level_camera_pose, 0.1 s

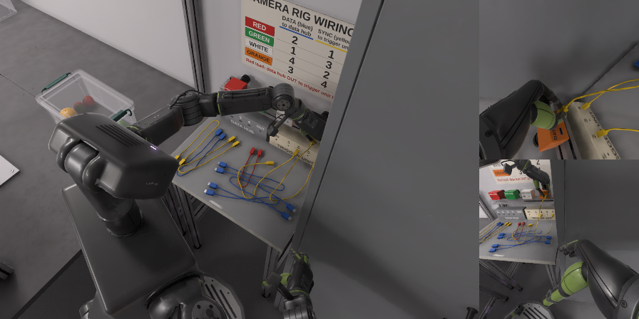R 101 950 312, -44 78 44, 71 0 70, 96, tips 15 -12 123, 21 106 124, 4 106 125, -13 107 122, -28 104 102. L 240 906 730, 21 93 30, -82 0 57, 0, tips 15 -37 124, 16 -58 125, 7 -45 63, -10 -43 56, -22 -42 51. Base. Camera 1085, -1 81 58, 100 1 0
R525737328456578544571500570096t500500500i500500500m500500500r500500500l500500500 L560726432521593530418500557000t500500500i500500500m500500500r500500500l500500500 B500500500

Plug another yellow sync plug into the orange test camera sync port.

L561726433521593530418500557000t505476490i504524488m500501500
